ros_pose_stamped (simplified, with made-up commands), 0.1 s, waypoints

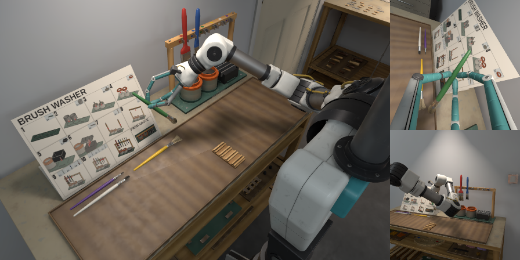R 624 -55 188, 45 60 -66, 83 -55 7, 11, tips 0 -16 198, 8 5 197, -9 6 198. Base. Camera -30 386 851, 49 -50 -72, -70 -71 2
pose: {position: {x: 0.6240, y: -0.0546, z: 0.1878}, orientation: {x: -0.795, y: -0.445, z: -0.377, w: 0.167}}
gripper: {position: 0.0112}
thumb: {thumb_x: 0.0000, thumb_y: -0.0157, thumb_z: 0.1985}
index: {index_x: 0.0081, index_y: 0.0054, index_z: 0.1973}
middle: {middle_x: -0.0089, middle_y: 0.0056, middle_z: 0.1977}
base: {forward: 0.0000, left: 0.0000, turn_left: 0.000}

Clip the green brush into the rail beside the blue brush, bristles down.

pose: {position: {x: 0.6421, y: -0.1890, z: 0.2349}, orientation: {x: -0.786, y: -0.294, z: -0.529, w: 0.123}}
gripper: {position: 0.0004}
thumb: {thumb_x: 0.0000, thumb_y: -0.0059, thumb_z: 0.1952}
index: {index_x: 0.0086, index_y: -0.0007, index_z: 0.1965}
middle: {middle_x: -0.0093, middle_y: -0.0009, middle_z: 0.1967}
base: {forward: 0.0000, left: -0.0002, turn_left: 0.000}
